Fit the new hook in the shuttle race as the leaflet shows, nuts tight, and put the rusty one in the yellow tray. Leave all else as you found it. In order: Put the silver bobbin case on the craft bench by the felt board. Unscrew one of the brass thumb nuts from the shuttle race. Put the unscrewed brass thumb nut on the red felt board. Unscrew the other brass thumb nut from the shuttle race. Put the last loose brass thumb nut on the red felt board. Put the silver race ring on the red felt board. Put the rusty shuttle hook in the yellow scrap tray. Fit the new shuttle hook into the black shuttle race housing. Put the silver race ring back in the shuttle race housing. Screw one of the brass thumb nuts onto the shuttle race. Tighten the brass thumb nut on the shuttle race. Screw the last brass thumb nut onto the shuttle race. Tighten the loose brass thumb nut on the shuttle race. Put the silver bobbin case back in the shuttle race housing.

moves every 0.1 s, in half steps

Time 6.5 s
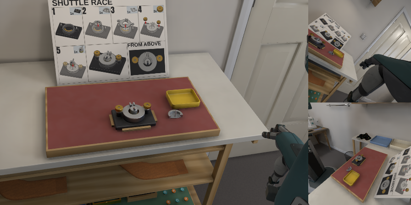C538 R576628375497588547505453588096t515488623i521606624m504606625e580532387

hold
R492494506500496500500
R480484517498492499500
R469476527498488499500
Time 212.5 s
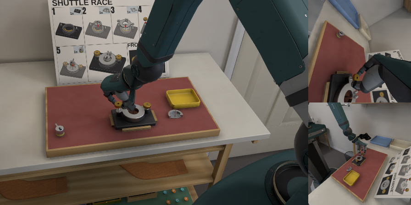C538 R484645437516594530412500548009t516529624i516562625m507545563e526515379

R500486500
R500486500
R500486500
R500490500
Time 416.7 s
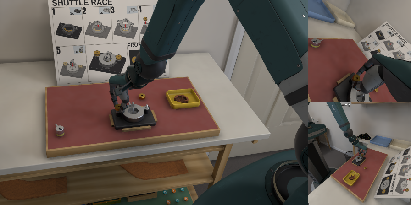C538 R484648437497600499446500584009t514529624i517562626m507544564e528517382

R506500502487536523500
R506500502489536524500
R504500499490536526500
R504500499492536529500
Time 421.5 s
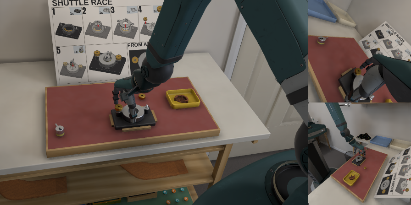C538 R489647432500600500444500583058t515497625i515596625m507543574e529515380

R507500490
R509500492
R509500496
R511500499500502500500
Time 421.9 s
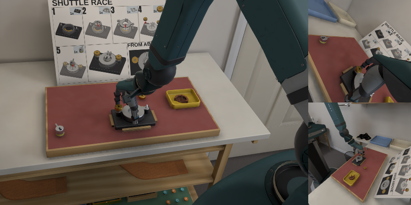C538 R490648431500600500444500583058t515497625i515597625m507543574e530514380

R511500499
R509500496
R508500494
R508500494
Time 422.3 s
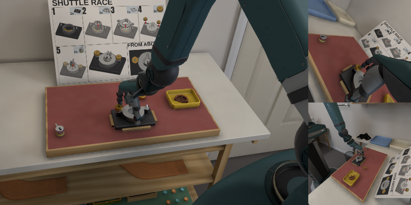C538 R492647430500600500444500583059t515497625i515598625m507543574e530514380

R508500494500502500500i500497501
R509500492i500496501
R507500492500500500500
R505500491i500495502
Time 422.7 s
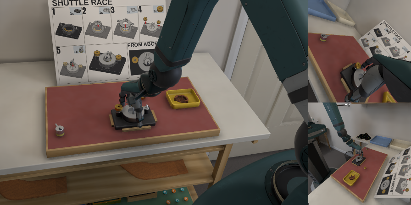C538 R494647429500600500445500584059t515497625i514598625m507543574e531513380

R503500488i501494502
R501500488i501495501
R500500487500498500500
R497500489i502497500
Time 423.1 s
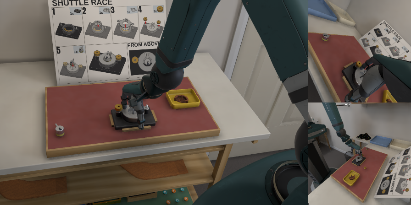C538 R495648428500600500445500584057t515497625i514595626m507543574e531513379

R495500488
R493500490500496500500i503499500
R491500489i503500500
R489500488
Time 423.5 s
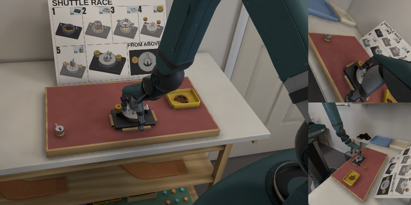C538 R495648426500600500444500583056t515497625i514592626m507543574e531512379

R488500490500496500500i504503500
R485500494i504505500
R485498496500496500500i503506500
R484498497i502507500
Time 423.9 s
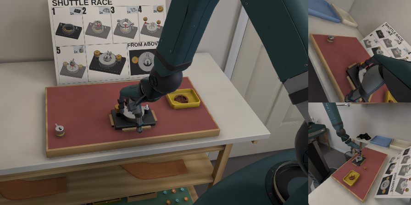C538 R493648424500600500443500582055t515497625i517591626m507543574e530512378

R485498500500496500500i501508499
R485498502i501509498
R484500504i500511498
R484500506i500512497
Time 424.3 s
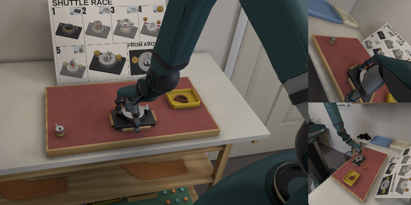C538 R491648423500600500442500581055t515497625i517590627m507543574e529512378

R485500508502498501500i499513497
R488498511i498513497
R492498512i498511497
R492498512i497508498
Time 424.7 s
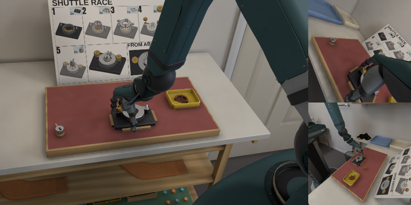C538 R489648424500600500441500580060t515497625i518601625m507543574e528513378

R495498511i497504498
R497500510i498497500
R497500510i500493502
R497500510i500492502
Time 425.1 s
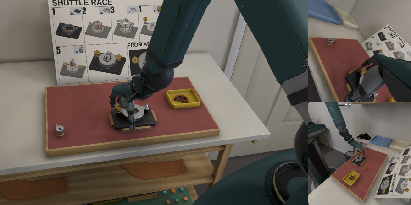C538 R488648427500600500441500581061t515497625i515602624m507543574e528514378

R499500510i500493502
R501500511500502500500i500494501
R504500509
R505500510
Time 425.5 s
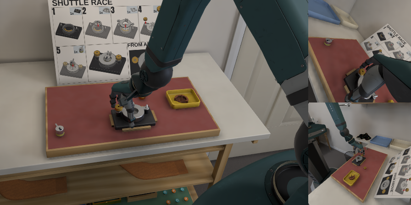C538 R488648428500600501441499581058t515497625i516596626m507543574e528514379

R506500508500502500500
R508500509i499498500
R510500507500504500500i498498500
R510500507
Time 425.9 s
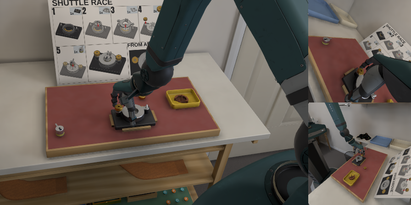C538 R488648430500600501442499581058t515497625i516596625m507543574e529514380

R509500505
hold
hold
hold
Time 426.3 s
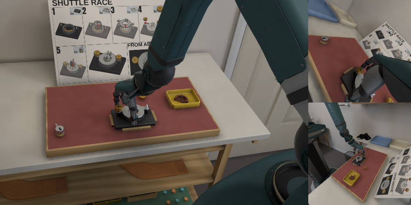C538 R489648431500600501443499582058t515497625i514596625m507543574e529514380

R506498500500502500500
R508498500
R510500501500502500500
R511500499
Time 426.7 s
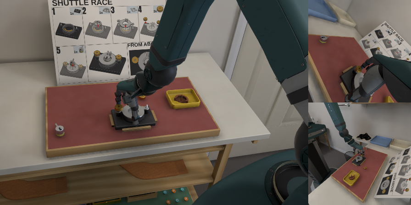C538 R491648431500600501444499583058t515497625i514596625m507543574e530514380

R511500497500502500500
R509500496i501497501
R507500496
R508500494
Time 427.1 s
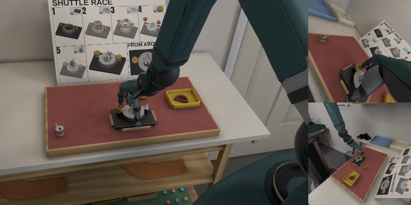C538 R493648430500600501445499583058t515497625i514597625m507543574e530514380

R509500492
R507500492i501496501
R505500489
R503500488498500499500
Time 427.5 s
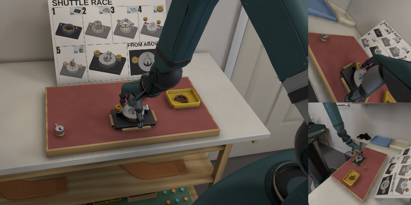C538 R494648429500600501445499583059t515497625i514598625m507543574e531513380

R501500488i502495501
R500500487i502494501
R498500487500498500500
R495500488
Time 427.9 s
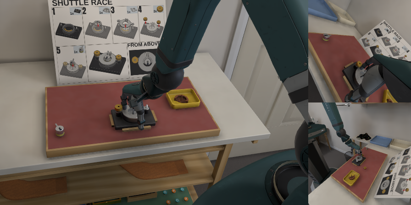C538 R495648427500600500445500584057t515497625i514594626m507543574e531513379

R493500488500496500500i503498501
R491500489
R489500488500496500500
R486500490i504501501
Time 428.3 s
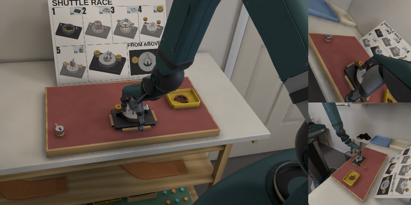C538 R495648425500600500444500583055t515497625i514591626m507543574e531512379

R486502490500496500500i504503500
R485502494500496500500i504505499
R485502496500496500500i503507499
R484500497500496500500i501508499
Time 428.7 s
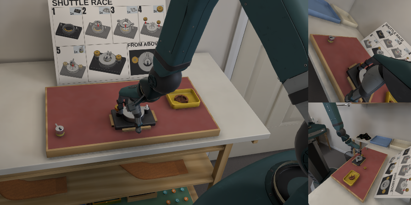C538 R493648424500600500443500582055t515497625i518590627m507543574e530512378

R485498500500496500500i500509498
R485498502i500510498
R486498504i499511497
R486498506502498501500i499513497
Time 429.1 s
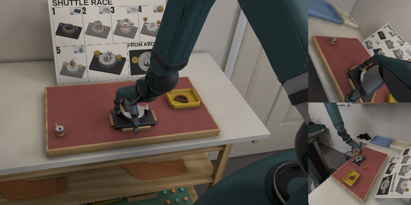C538 R491648423500600500442500581055t515497625i518591627m507543574e529513378

R486498511i498513497
R488498511i498512497
R492498512500500500500
R494498513i497506498
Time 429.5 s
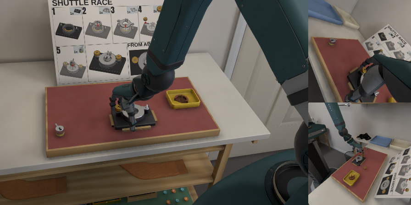C538 R488648425500600500440500580061t515497625i517603624m507543574e528513378

R497500512i497502499
R497500510i498496501
R497500510i500493502
R499500510i501493502
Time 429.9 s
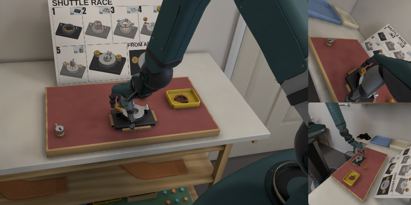C538 R488648427500600500441500581060t515497625i515600624m507543574e528514378

R502500509500502500500i501494502
R502500509i500495501
R504500509500502500500
R505500510500502500500
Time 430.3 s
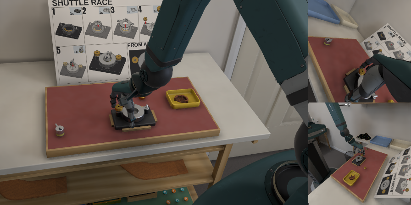C538 R488648429500600500441500581058t515497625i516596626m507543574e528514379

R508500509
R508500509500502500500
R508500507
R509500505500504500500i498497501
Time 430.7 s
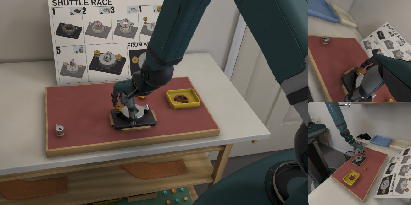C538 R489648430500600500442500582058t515497625i516596625m507543574e529515380

R508500502
hold
R504498501500500500500
Ri500497500
hold
R504500499
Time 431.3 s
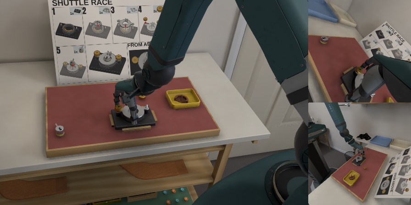C538 R490648431500600500443500582058t515497625i515596625m507543574e529514380

R508500500500502500500i500497500
R510500501
R511498499
R511498497500502500500
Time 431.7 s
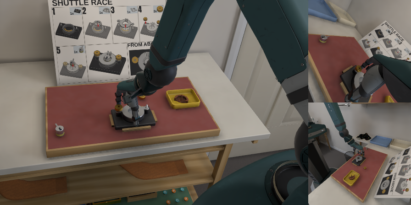C538 R491648431500600500444500583058t515497625i515597625m507543574e530514380

R509500496
R510500495
R508500494i501496501
R507500492
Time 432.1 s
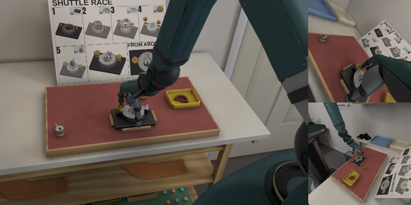C538 R493648430500600500445500583058t515497625i514596625m507543574e531514380

R505500491i501496501
R505500489
R503500488
R501500488i502495501
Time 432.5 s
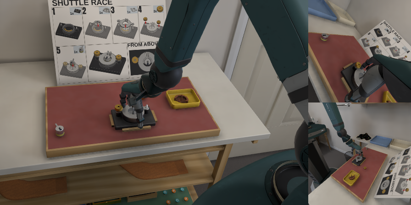C538 R494648429500600500445500583058t515497625i514596625m507543574e531513380

R500500487
R498500487500498500500
R495500488i503497501
R493500490
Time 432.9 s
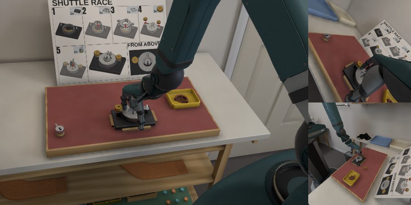C538 R495648427500600500445500583057t515497625i514594625m507543574e531513379

R491500489500496500500i503499501
R489500488i504500501
R487500488
R484502489500496500500i505503500
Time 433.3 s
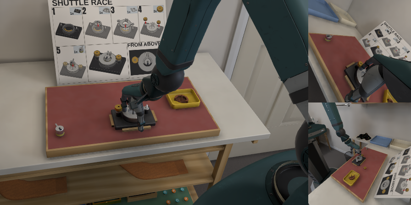C538 R494648425500600500444500583055t515497625i515590627m507543574e531512379

R483502493i504505499
R485502496500496500500i503507499
R486500498500496500500i501508499
R485498500i500509498
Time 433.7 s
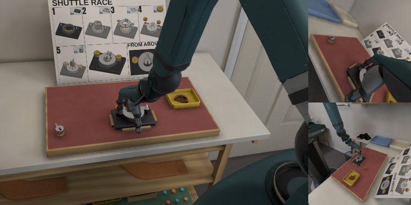C538 R493648424500600500442500582055t515497625i518590627m507543574e529513378

R485498502500496500500i500510498
R484498504i499511498
R486498506i499513497
R486498511i498513497
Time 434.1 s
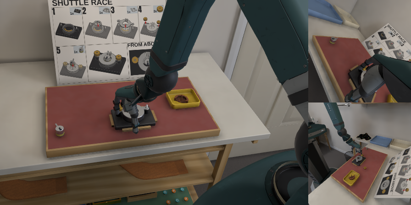C538 R491648423500600500441501581056t515497625i518592627m507543574e528513378

R488498511i498512497
R492498512502500501500
R495498511i497506498
R495500511i497501499
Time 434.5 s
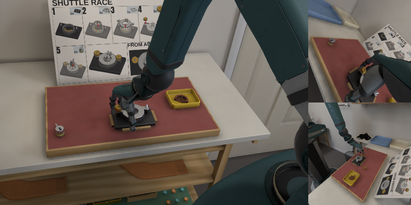C538 R488648425500600500441500580062t515497625i516604624m507543574e528513378

R497500512i498495501
R497500510i500493502
R500500508i501493502
R502500509500502500500i501495502
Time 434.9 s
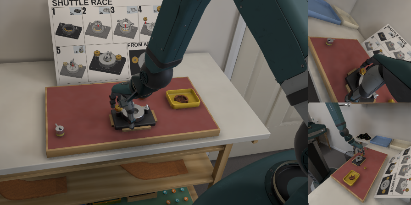C538 R488648427500600500441500581059t515497625i515599625m507543574e528514379

R503500511i500495501
R504500509500502500500
R504500509500502500500i499496500
R506500508
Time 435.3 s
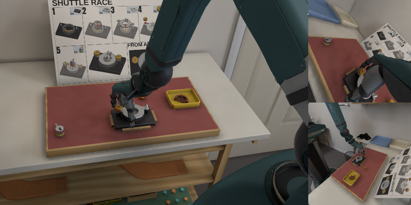C538 R488648429500600500442500581058t515497625i516596626m507543574e528515379

R510500507500502500500
R510500507500502500500
R508500507
R503500511500502500500
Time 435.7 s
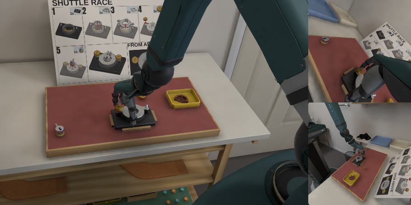C538 R489648431500600500443500582058t515497625i515596625m507543574e529515380

R499500516
R498498514500502500500i500499501
R498498508i500502500
hold
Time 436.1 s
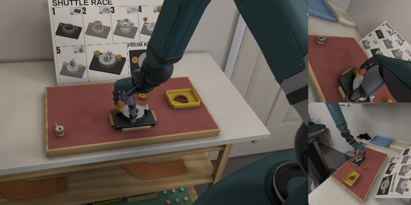C538 R489648433500600500443500582057t515497625i515594626m507543574e529515381

hold
hold
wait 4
R504500493
R506500485
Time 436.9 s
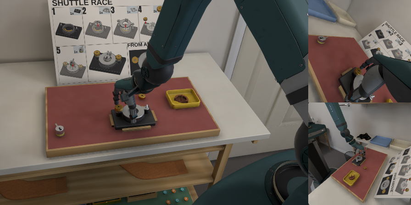C538 R489648432500600500443500582058t515497625i515596626m507543574e529515381

R508500486
R508498494
R511500499500502500500
R511500499
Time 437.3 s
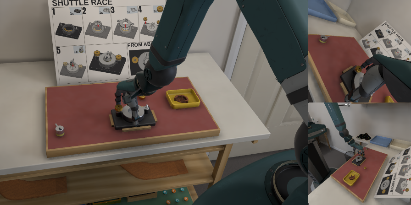C538 R491648431500600500444500583058t515497625i515597625m507543574e530514380

R509500496500502500500
R509500496
R509500496
R508500494i501497501
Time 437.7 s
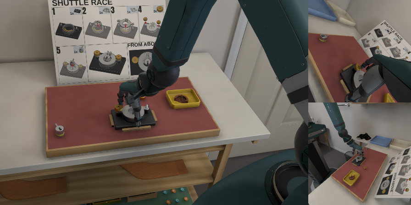C538 R493648430500600500445500583059t515497625i515598625m507543574e530514380

R507500492
R507500492i501496501
R507500492i501494501
R505500489
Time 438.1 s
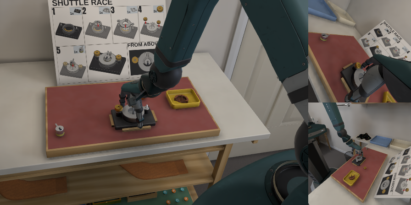C538 R494648429500600501445499583059t515497625i515599625m507543574e531513380

R502500486i501494501
R500500485i502494501
R498500487i502495501
R495500488500498500500
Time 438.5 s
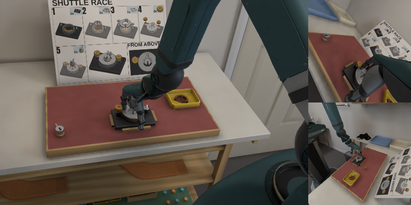C538 R495648427500600500445500583057t515497625i514594625m507543574e531513379

R493502488
R491502487500496500500
R489502488i504499501
R486500490
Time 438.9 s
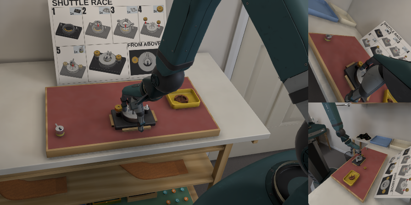C538 R495648426499600500444499583056t515497625i513592626m507543574e531512379

R486502490501496498500i505502500
R484502491501494498500i504505500
R485500496i503507499
R486498498i501507499
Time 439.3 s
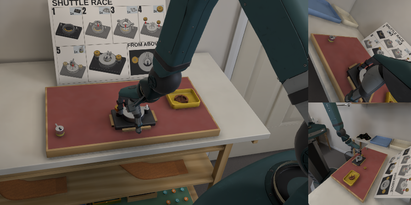C538 R493648424500600500442500582055t515497625i517590627m507543574e529513378

R485498500500498500500i501509498
R485498502500498500500i500510498
R486498504i499511498
R486498506i499512498
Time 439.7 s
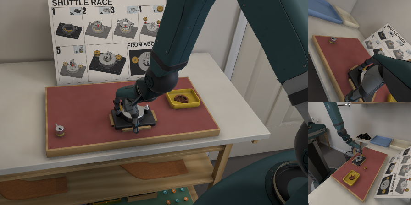C538 R491648423500600500441500581056t515497625i518591626m507543574e529513378

R487498509i498513497
R490498512502500501500
R492500512i498509497
R495500511500500500500i497506498
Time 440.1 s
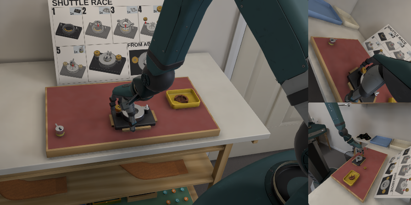C538 R488648425500600500441500580061t515497625i517603624m507543574e528513378

R497500512i497502499
R497500510i499495502
R497500510i500492502
R499500510
